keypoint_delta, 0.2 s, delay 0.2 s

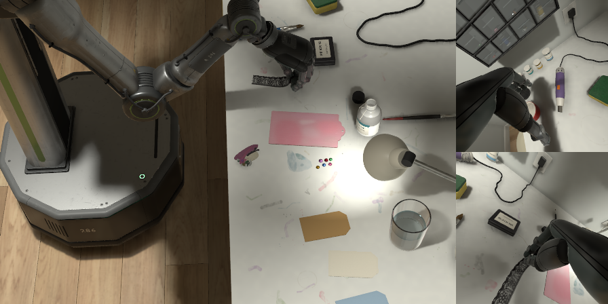R 73 1447 1191, -1 100 0, 100 1 -8, 0, tips 18 47 149, 27 60 150, 5 58 150, -15 57 145, -33 59 130. L 148 1285 1685, 0 100 0, -100 0 -3, 114, tips 18 13 147, 25 -124 148, 5 -125 149, -15 -125 145, -33 -123 122. Camera 1488, -5 83 56, 100 6 0

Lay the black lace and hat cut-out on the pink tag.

R464433499503500500512498500t504536483i496481492m501490495r500500500l500500500 L500500500500500500500500500
